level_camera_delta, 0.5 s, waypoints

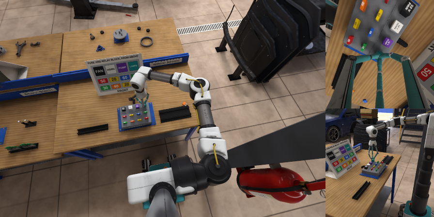R -149 1035 505, -1 100 0, -20 0 98, 8, tips 0 -10 199, 9 5 200, -9 5 200. Base. Camera 1136, 0 91 41, 100 0 0

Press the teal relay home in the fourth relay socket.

R501533500500500500501t500500500i500500500m500500500
